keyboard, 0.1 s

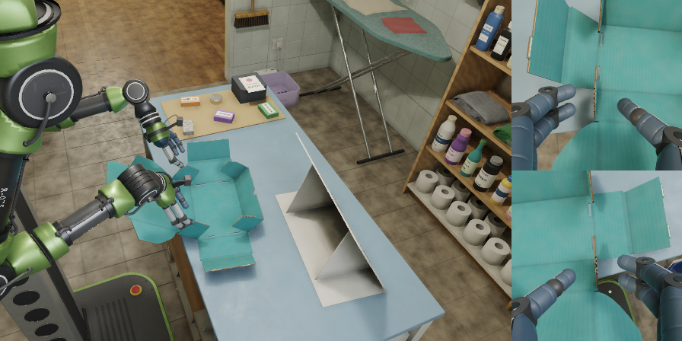R -145 891 751, 44 89 9, 20 0 -98, 45, tips 0 -32 145, 12 31 147, -12 31 147. L -194 892 983, 44 89 9, 20 0 -98, 45, tips 0 32 145, 12 -31 147, -12 -31 147. Base. Camera 1025, 4 69 72, 100 -6 0

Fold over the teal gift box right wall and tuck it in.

R> d3 f11 w2 L> d3 f11 w1
